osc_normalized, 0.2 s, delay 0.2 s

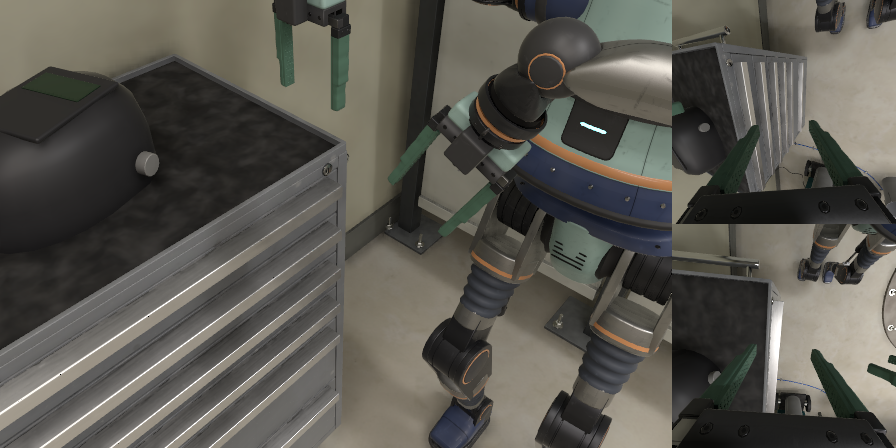R 379 -285 1130, 0 0 -100, 0 100 0, 80. L 409 -78 1076, 9 -45 -89, -5 89 -46, 72. Camera 878 215 1518, -55 -51 -66, -68 74 1

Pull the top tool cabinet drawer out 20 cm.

[0.000, 0.000, 0.000, 0.000, 0.000, 0.000, -1.00, 0.000, -0.121, -0.129, -0.217, -0.035, 0.039, -0.70]
